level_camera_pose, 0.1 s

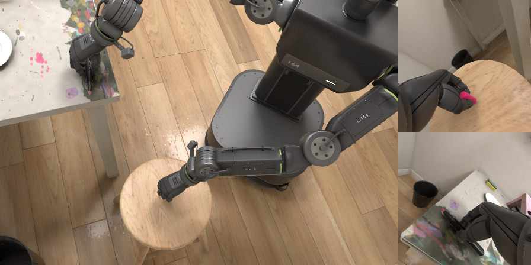R -167 772 504, 1 100 0, -95 0 -31, 9, tips 14 30 106, 18 53 107, 3 51 107, -11 50 103, -23 65 91. L 59 1053 284, 0 100 0, 92 0 40, 8, tips 12 -28 104, 18 -51 105, 3 -48 105, -11 -45 102, -23 -46 92. Camera 1537, 13 90 41, 99 -15 0
R458693376501600500405500469009t500500500i500500500m500500500r500500500l500500500 L515763321500600500592500540008t500500500i500500500m500500500r500500500l500500500

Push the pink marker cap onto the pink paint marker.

R460686375502600497406501467000t495511495i498484495m500488494r500498499 L515752321497600502592501540000t500492497i499505498m500503499
